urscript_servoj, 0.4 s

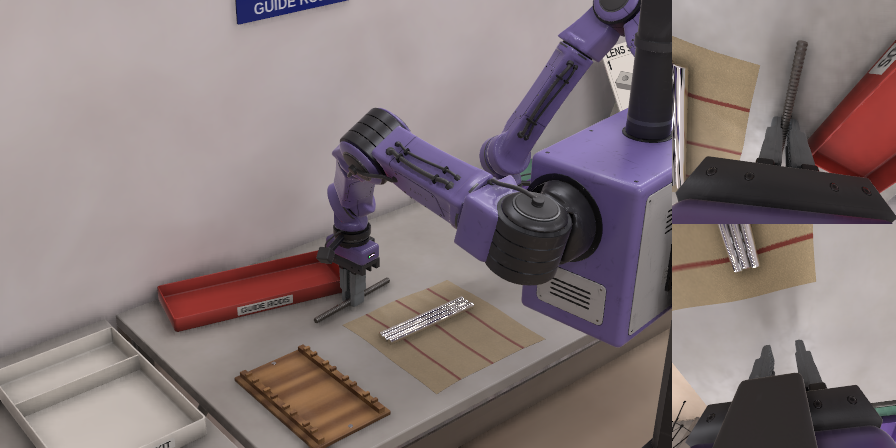R joints 127 22 23 117 -57 -40 -11, 422 -185 860, 0 0 -100, 99 -14 0, 32. L joints 103 -1 31 66 -27 -55 -34, 569 70 814, 0 0 -100, 100 2 0, 12. Torso joints 780. Base. Camera -582 1209 1815, 64 -61 -46, -70 -72 -2
servoj([2.2209, 0.3901, 0.4057, 2.0372, -1.0005, -0.7037, -0.1842]) # right
rq_move(167) # right
servoj([1.7910, -0.0255, 0.5339, 1.1483, -0.4782, -0.9597, -0.5947]) # left
rq_move(223) # left
set_torso([0.780])
set_base([0.000, 0.000, 0.0000])

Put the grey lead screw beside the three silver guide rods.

servoj([2.2195, 0.3897, 0.4049, 2.0368, -1.0026, -0.7018, -0.1837]) # right
servoj([1.8269, -0.0038, 0.5595, 1.1905, -0.4989, -0.9776, -0.5654]) # left
rq_move(238) # left
set_base([0.000, 0.000, -0.0001])
